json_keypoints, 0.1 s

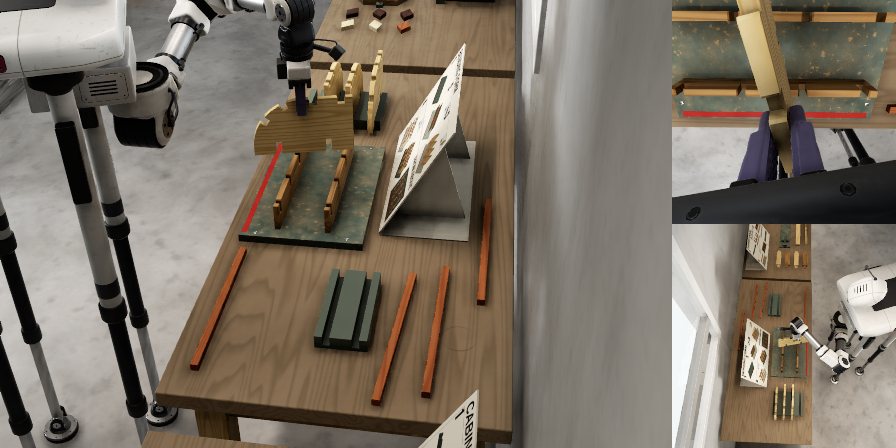R 573 -8 235, 1 0 -100, -11 -99 0, 12. Base. Camera 371 -1663 1125, 13 80 -58, 98 -18 -3
{"arm": {"points": [572.1, -7.8, 355.4, 574.6, 8.2, 235.4, 571.0, -23.4, 235.3]}, "base": [0.0, 0.0, 0.000]}

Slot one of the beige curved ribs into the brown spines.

{"arm": {"points": [561.1, -63.2, 344.2, 564.4, -53.6, 224.3, 559.3, -73.0, 224.2]}}
